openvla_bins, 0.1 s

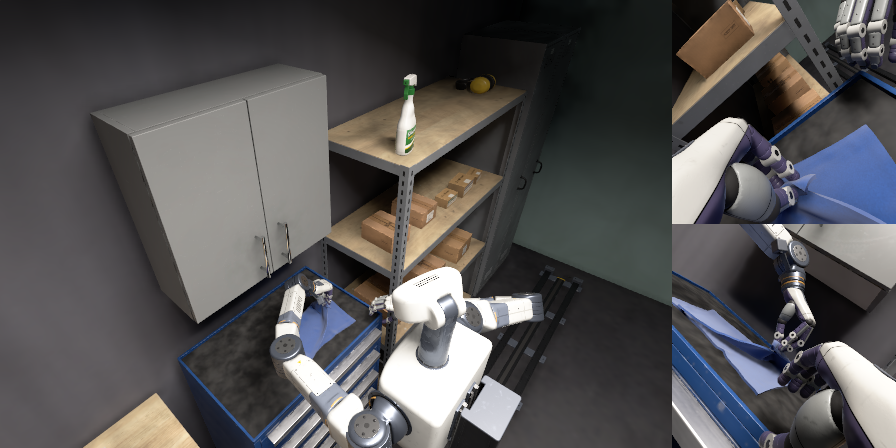R 169 370 1530, -59 56 58, -77 -60 -22, 51, tips 15 14 125, 21 80 126, 4 80 126, -12 80 121, -27 82 109. L -38 319 1564, 11 75 65, -68 53 -50, 2, tips 12 -35 125, 22 -51 126, 1 -52 127, -13 -47 121, -28 -49 109. Base. Camera 1252, -2 -81 -59

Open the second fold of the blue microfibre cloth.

128 128 128 128 128 128 137 128 128 128 128 128 128 128 128 128 128 128 128 128 128 128 126 131 132 125 124 129 0 128 128 128 128 128 128 128 128 128 128 128 128 128 128 128 128 128 128
